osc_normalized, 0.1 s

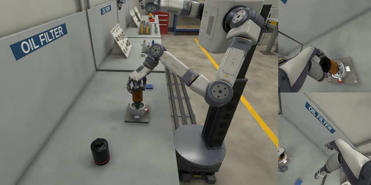R 556 6 534, 0 0 -100, 100 0 0, 96, tips 15 -12 123, 21 106 124, 4 106 125, -13 107 122, -28 104 102. L 547 206 165, -1 1 -100, -98 -21 1, 50, tips 15 -12 124, 24 -77 125, 6 -77 126, -10 -43 56, -22 -42 51. Base. Camera 599 944 618, -7 -84 -54, -100 9 -1

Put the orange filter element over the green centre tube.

[0.000, 0.000, 0.000, 0.000, 0.000, 0.000, -1.00, 0.000, 0.000, 0.000, 0.000, 0.000, 0.000, 0.000, 0.000, 0.000, 0.000, 0.000, 0.000, 0.000, 0.000, 0.000, -0.002, -0.003, -0.054, 0.000, 0.000, 0.000, 0.27, 0.000, 0.000, 0.000, 0.000, 0.000, 0.000, 0.000, 0.000, 0.000, 0.000, 0.000, 0.000, 0.000, 0.000, 0.000, 0.000, 0.000, 0.000]
